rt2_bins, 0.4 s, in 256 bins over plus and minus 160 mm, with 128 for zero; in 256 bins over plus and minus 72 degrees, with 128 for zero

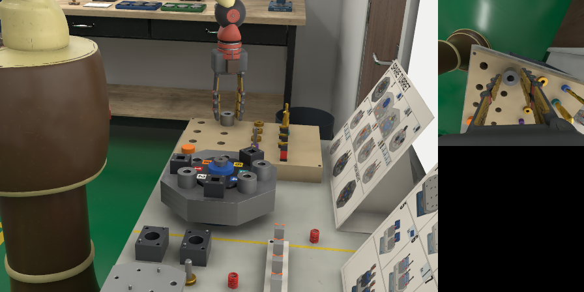R 529 -44 36, 0 0 -100, 100 -4 0, 48. Base. Camera 119 -1421 572, 25 88 -41, 96 -26 2

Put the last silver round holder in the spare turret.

0 128 128 128 128 128 128 199 128 128 128
